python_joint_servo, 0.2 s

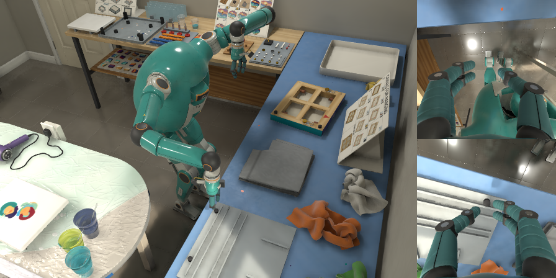R joints 78 87 -57 77 -85 86 75, 522 -506 872, 0 0 -100, -40 91 0, 22, tips 0 -20 146, 12 19 147, -12 19 147. L joints 123 71 -57 136 -56 97 7, 293 137 1052, 0 1 -100, -1 -100 -1, 40, tips 0 29 146, 12 -28 147, -12 -28 147. Torso joints 412. Base. Camera 1037 -1251 2027, -42 61 -67, 85 52 -7
right.servo_j([1.362, 1.527, -0.994, 1.338, -1.486, 1.499, 1.314])
right.gripper.move(0.022)
right.move_thumb(0.000, -0.020, 0.146)
right.move_index(0.012, 0.019, 0.147)
right.move_middle(-0.012, 0.019, 0.147)
left.servo_j([2.139, 1.237, -0.992, 2.373, -0.974, 1.694, 0.128])
left.gripper.move(0.040)
left.move_thumb(0.000, 0.029, 0.146)
left.move_index(0.012, -0.028, 0.147)
left.move_middle(-0.012, -0.028, 0.147)
torso.move(0.412)
base.move(0.000, 0.000, 0.000)

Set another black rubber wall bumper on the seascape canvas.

right.servo_j([1.342, 1.511, -1.000, 1.332, -1.494, 1.472, 1.315])
